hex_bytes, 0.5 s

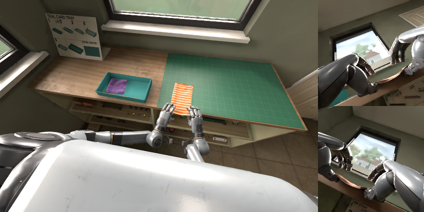R 186 598 302, -19 36 91, 6 -93 37, 29, tips 17 24 123, 25 69 125, 6 71 124, -14 67 121. L 88 598 321, 48 36 80, -6 92 -38, 28, tips 17 -23 123, 25 -67 125, 6 -69 125, -15 -69 121. Base. Head 10 60. Camera 1421, 0 87 50, 100 0 0

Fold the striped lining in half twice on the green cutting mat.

8027F97F5800800800D8D8018378017F77A48018007B680080A78F8028088037F2800800800E568067C18017F48737FF80086C80180885C800800800800800800
